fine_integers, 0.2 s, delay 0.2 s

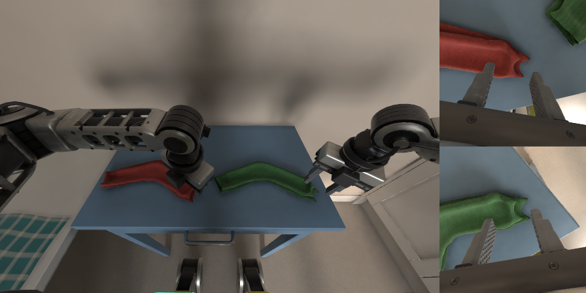R 314 -265 190, 6 9 -99, -52 -85 -11, 47. L 309 80 190, 6 9 -99, -58 -81 -11, 47. Base. Head 0 48. Camera 119 0 555, 67 0 -74, 1 -100 0
31402,-26550,19040,-29239,8289,-467,4744,30881,7973,18996,-28915,9347,-473,4707,0,0,0,56,8363

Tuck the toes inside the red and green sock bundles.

31223,-26676,16329,-29240,8287,-472,5576,30482,7843,16278,-28925,9329,-472,5130,3,1,-1,75,8361
